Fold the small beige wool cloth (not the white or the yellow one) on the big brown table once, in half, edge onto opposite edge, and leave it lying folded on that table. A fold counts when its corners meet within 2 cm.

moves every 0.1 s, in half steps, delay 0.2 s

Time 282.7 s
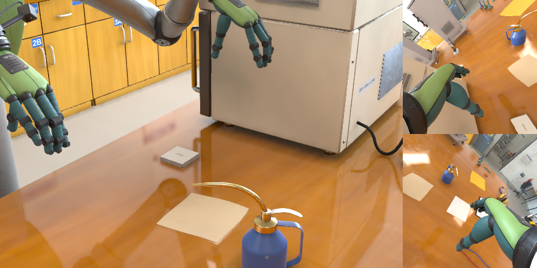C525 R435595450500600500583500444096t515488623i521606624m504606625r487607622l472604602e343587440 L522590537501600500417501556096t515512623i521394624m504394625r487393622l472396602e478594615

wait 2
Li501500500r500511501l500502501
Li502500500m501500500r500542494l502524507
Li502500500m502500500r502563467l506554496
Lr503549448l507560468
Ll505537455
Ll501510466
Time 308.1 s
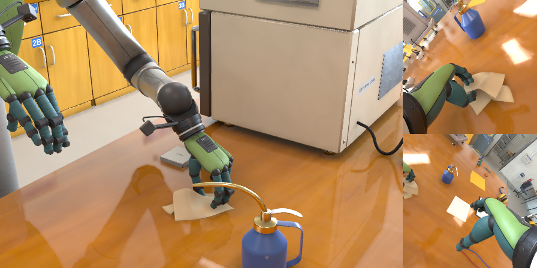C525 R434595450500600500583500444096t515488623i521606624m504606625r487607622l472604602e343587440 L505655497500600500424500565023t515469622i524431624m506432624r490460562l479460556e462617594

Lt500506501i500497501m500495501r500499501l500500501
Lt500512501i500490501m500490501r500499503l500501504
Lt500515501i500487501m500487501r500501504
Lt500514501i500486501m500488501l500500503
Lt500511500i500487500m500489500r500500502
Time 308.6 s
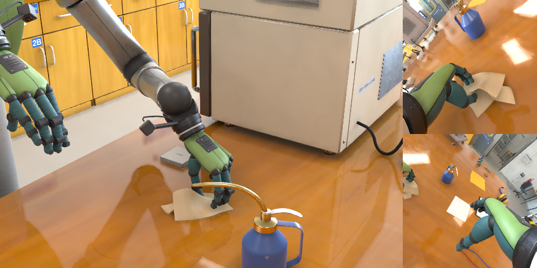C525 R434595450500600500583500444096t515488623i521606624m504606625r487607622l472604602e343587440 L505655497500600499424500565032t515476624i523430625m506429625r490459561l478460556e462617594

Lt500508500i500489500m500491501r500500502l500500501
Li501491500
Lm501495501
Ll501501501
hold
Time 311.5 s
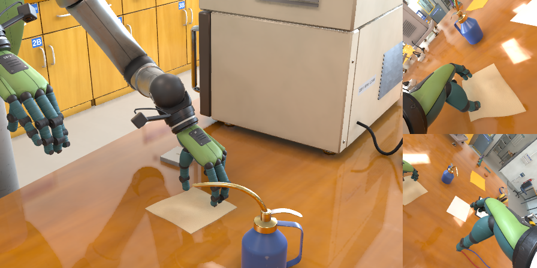C525 R435595449500600500583500444096t515488623i521606624m504606625r487607622l472604602e343587440 L501650493499600501424499564068t515495624i524412625m507412625r490460566l478461560e462618591

L497500497
L500500500
hold
L503500503t500502500i500497500m500497500
L510500512t500508500i500492500m500492500
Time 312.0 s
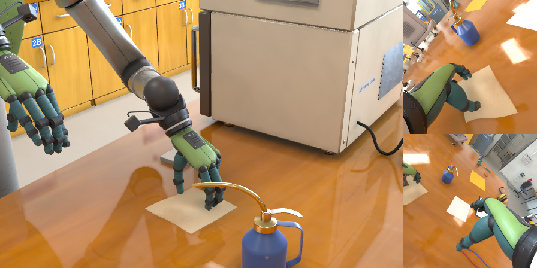C525 R435595449500600500583500444096t515488623i521606624m504606625r487607622l472604602e343587440 L499650491499600501424499565068t515495624i524412625m507412625r490460566l478461560e461619589

L518502521
L525504526
L525508529
L521514524
L514518517
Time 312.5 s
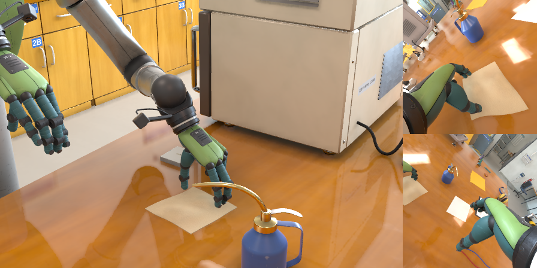C525 R435595449500600500583500444096t515488623i521606624m504606625r487607622l472604602e343587440 L503651496499600501424499565084t515503624i524404625m507404625r490460566l478461560e462617593

L507522508e501496510
L501522502
L500520500
L498520501
L498520501i500499500m500498501
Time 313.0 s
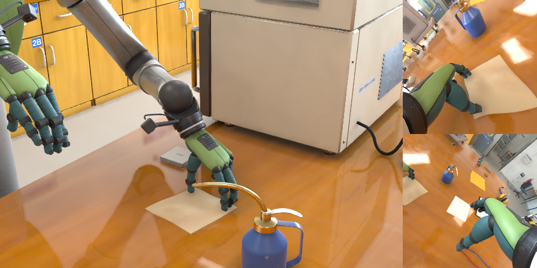C525 R434595450500600500583500444096t515488623i521606624m504606625r487607622l472604602e343587440 L506655499500600500424500565083t515503624i524404625m507405624r490460566l478461560e463616596

hold
L497520503m500497502
Lt501498501i500498500m500496502
Lt501494501i500503500m500504502
Lt501489500i500509500m500506501
Lt500487500i500511500
Li500505500m500505501
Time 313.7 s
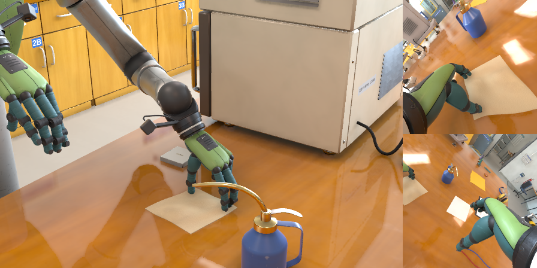C525 R434595450500600500583500444096t515488623i521606624m504606625r487607622l472604602e343587440 L506655498501600499424502565082t515503624i524406625m506407625r490460566l478461560e462617597

Lt500493501i500505500m500505501
Lt501494500m500505500
hold
Lt501495500m500505501
Lm500502501
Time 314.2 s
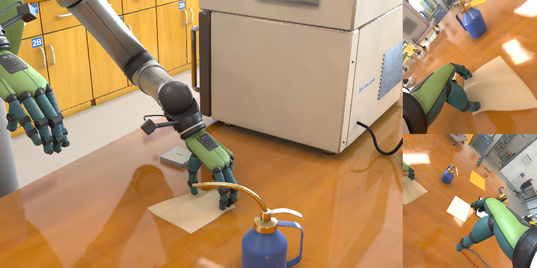C525 R434595450500600500583500444096t515488623i521606624m504606625r487607622l472604602e343587440 L506655498501600499424501564069t514495624i524412625m506410624r490460566l478461560e463616596

Lt501488500i500507500m500505500r500499498l501500498
Lt501481500i499510500m500509500r500500497
Lt502480499i499511500m500509500r500500497l501500497
Lt502484499i499510500m500508500r500500497
Lt501491499i500509500m500505500r500500497l501500497
Lt500498500m500504500r500500497
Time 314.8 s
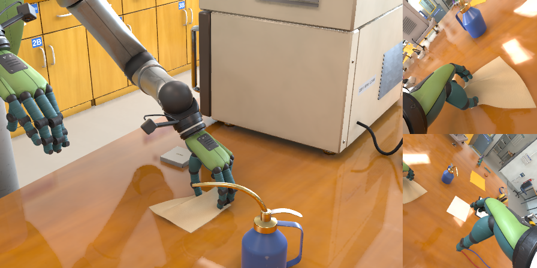C525 R434595450500600500583500444096t515488623i521606624m504606625r487607622l472604602e343587440 L506655498500600499424501565047t515480624i523418625m506419624r490460563l479461557e463616596

Lt500501500r500500497l500500498
Lt500502501r500499498l500499498
Lt500503501r500498499l500499499
Lt500504501m500500501r500499501l500499501
Lr500500503l500500502
Ll500501503
Lr500500503
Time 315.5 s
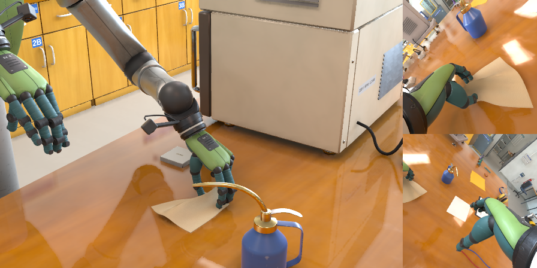C525 R434595450500600500583500444096t515488623i521606624m504606625r487607622l472604602e343587440 L506655498501600499424502564038t515476623i524421625m506424625r490459559l479460554e462616596

hold
L494518505l500500501
L494506505t500505501i500503500r500500502l500500501
L494492505t500507501i500501500m500498500l500500502
L497480503t500512500i500493500m500492500r499500502
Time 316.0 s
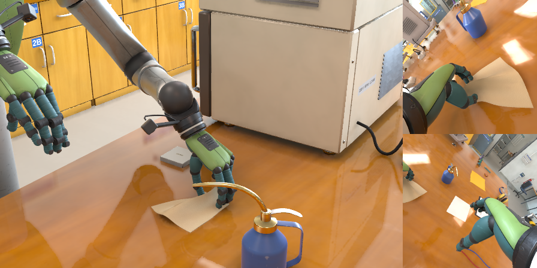C525 R434595450500600500583500444096t515488623i521606624m504606625r487607622l472604602e343587440 L506655498501600499424501564039t515477624i524423625m506424625r490459563l478461557e463616596

L499470498t500514500i500488500m500488500
L495472494500506500500r500501501l501500501
L488478489500512500500
L480490480500516500500
L475498474500518500500
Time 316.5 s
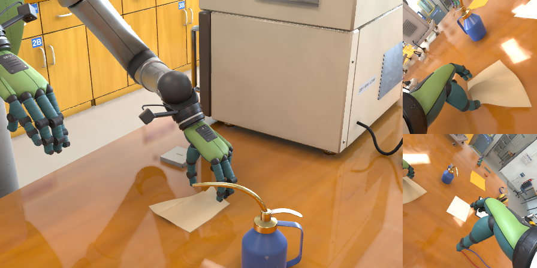C525 R435595450500600500583500444096t515488623i521606624m504606625r487607622l472604602e343587440 L505649498500600500426499567066t515494624i524413625m507412625r490460566l479461559e464615596

L474504473500516500500
L476508476500514500500
L485506486
hold
hold
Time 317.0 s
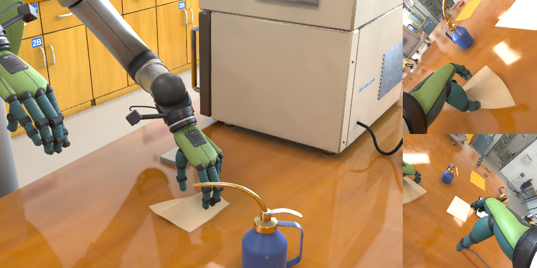C525 R435595449500600500583500444096t515488623i521606624m504606625r487607622l472604602e343587440 L498650492500600501436499577068t515495624i524412625m507412625r490460566l479461559e466615593

L501502502t500499500i500501500m500501500
L504516502
L505528503
L503530503
L500522500t500497500i500503500m500503500
L500516500t500491500i500509500m500508500
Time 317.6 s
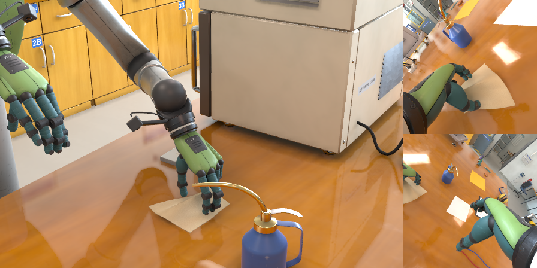C525 R435595449500600500583500444096t515488623i521606624m504606625r487607622l472604602e343587440 L499654492500600501436499577066t515494624i524413625m507412625r490460566l479461559e465616593

L498512501t500488500i500512500m500512500
Lt500488500i500513500m500512500
Lt500489500i500512500m500498500
Lt500490500i500512500
Lt500490500i500512500
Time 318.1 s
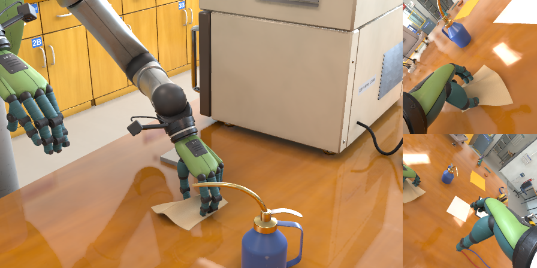C525 R434595450500600500583500444096t515488623i521606624m504606625r487607622l472604602e343587440 L499655492500600500436500577044t515484625i524424625m507425625r490460566l479461559e464616593

Lt500489500i500511500
L497512503t500490500i500506500
Lt501494500i500504500
L497512503i499502499
Lt501494498i499506499m500504500
